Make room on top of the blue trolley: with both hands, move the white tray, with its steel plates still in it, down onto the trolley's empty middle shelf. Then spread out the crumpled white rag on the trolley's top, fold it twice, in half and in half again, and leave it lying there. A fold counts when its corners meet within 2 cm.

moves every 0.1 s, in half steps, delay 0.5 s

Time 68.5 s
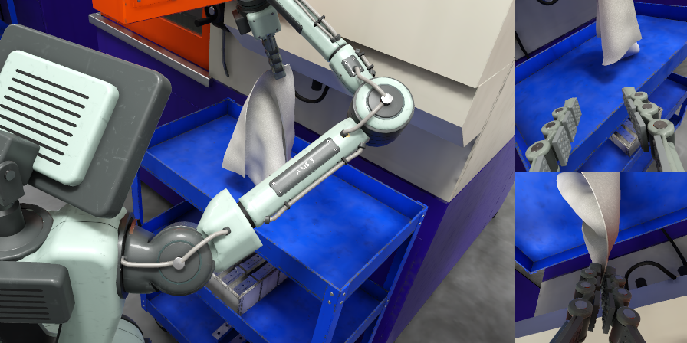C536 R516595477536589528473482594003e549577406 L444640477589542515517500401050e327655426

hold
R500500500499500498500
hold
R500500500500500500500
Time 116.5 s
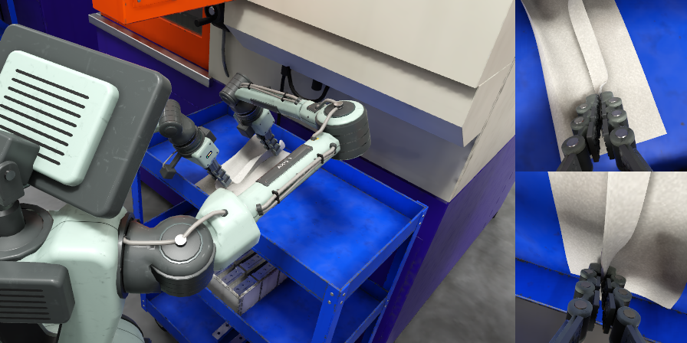C536 R524670514545583532427514567003e544600427 L493671477545583532573486433002e387650444

R489482508 L489472508
R485480510 L482472514
R484484513 L480480517
R482488514 L478486518
R481492512 L477488516
R489496508 L483494511
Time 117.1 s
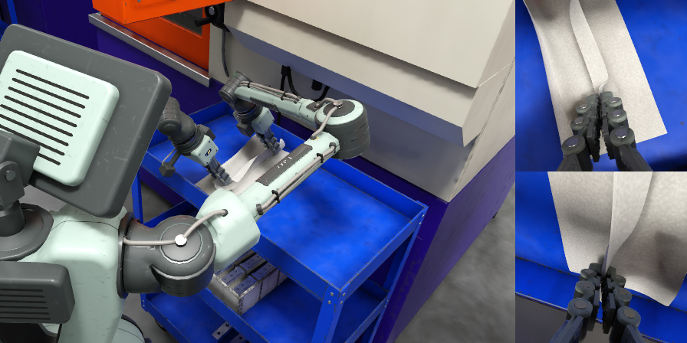C536 R524669515545583532427514567003e544600427 L492668477545583532573486433002e386649444

hold
R500500500
hold
hold
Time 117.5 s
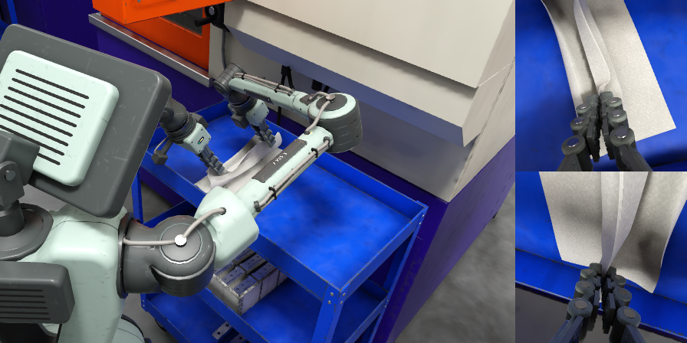C536 R520666517545583532427514567003e541598429 L487664481545583532573486433002e384647445

R498492501508500507500 L497482504508500507500
R495484503515500517500 L493462508515500517500
R493480504517500520500 L491454509517500520500
R489482508516498519500 L489458513516500519500
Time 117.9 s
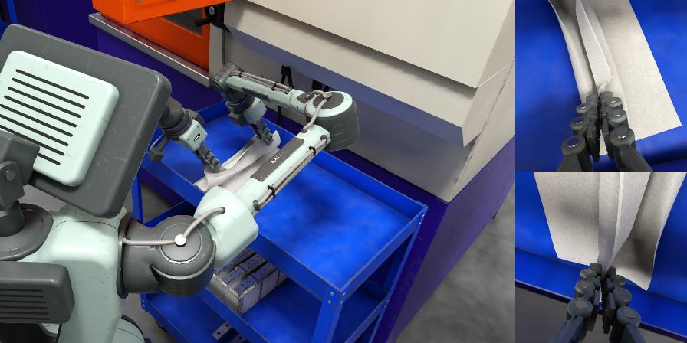C536 R519666518545583532427514567003e539598431 L486664482545583532573486433002e382647446

R485484510516500519500 L484462517516500519500
R483484511516500519500 L481464519516500519500
R481484515516500519500 L475468522516500519500
R481486515515500515500 L474470520515500517500
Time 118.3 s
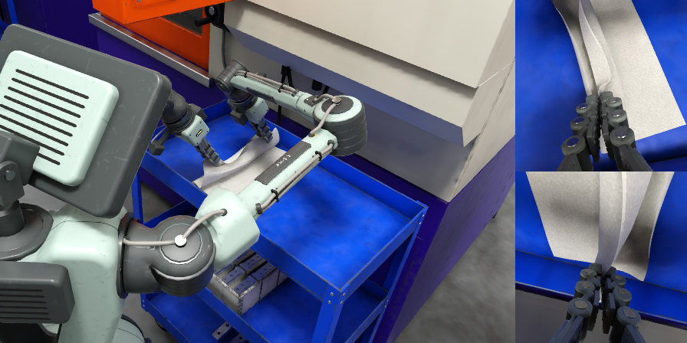C536 R518663519537584540426500568003e544599426 L485657483537584540574500433002e385640447

R487492509509500509500 L484482513509500509500
hold
hold
hold
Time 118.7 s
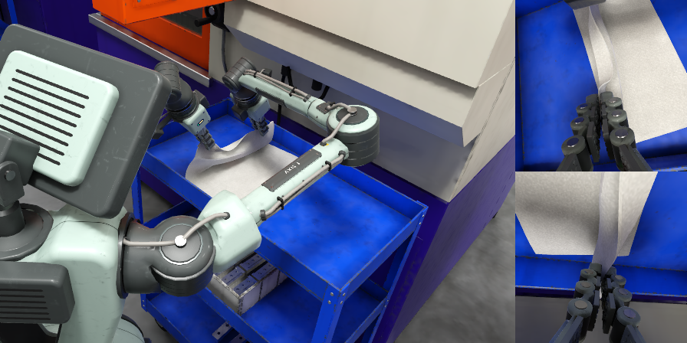C536 R514659521526583549427484566003e548600423 L481650487526583549573516433002e386632448

hold
R508508494499500498500 L509518486498500496500
R515518490495500496500 L520536474495500496500
R517522489495500494500e501498497 L525540469495500496500e507522496
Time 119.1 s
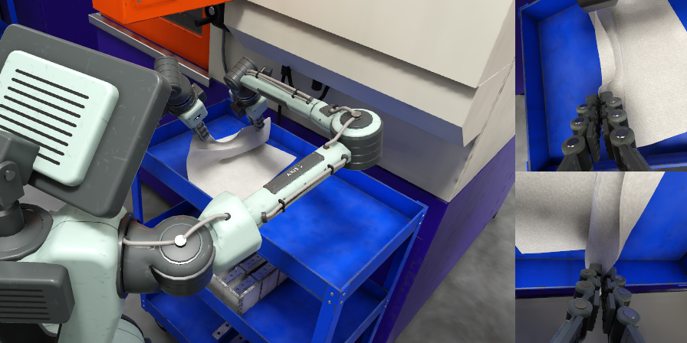C536 R512658523522581554428476566003e549601421 L478647489522581554572524435002e386628449

R515520490495500494500 L522538468495500494500
R515518490495500494500 L522540468495500494500
R517520489495500494500 L525540469495500494500
R517522489495500494500 L526538468493500495500
R516522487495500494500 L525538469492500493500
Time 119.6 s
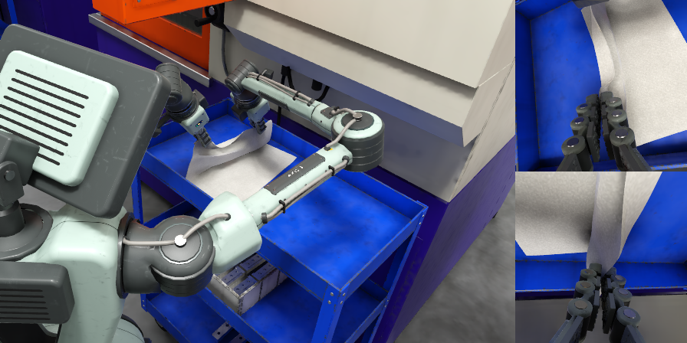C536 R514661521524582552428479566003e550601421 L481652485524582552572521434002e387632448

R517520489495500494500 L523538470494500492500
R515518490495500494500 L524532472495502494500
R513514491495500496500 L521524476495502496500
R512512494498500496500 L517520480495500498500
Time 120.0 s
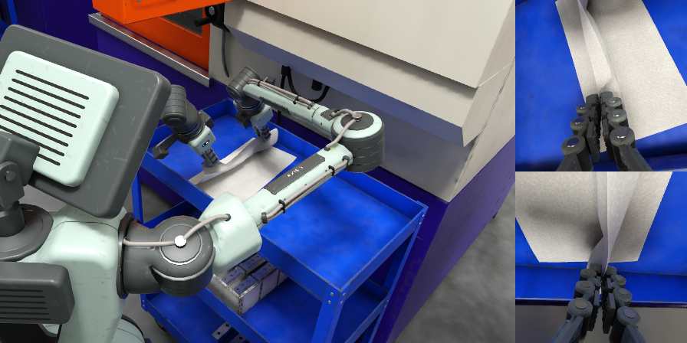C536 R517664519527583549427484567003e550602421 L486660479527583550573516434002e389637447

R508508498 L508512489
R504502503499502498500
hold
hold
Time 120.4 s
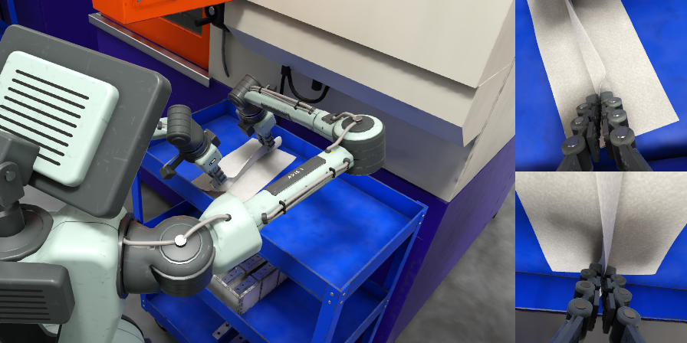C536 R521669516531584545426491567003e551603420 L491667473531583546574509433002e391643446

hold
R501500502 L499500498
R501500502502500499540 L499500498500500500540
R498500505502500499540 L497500499500500500540
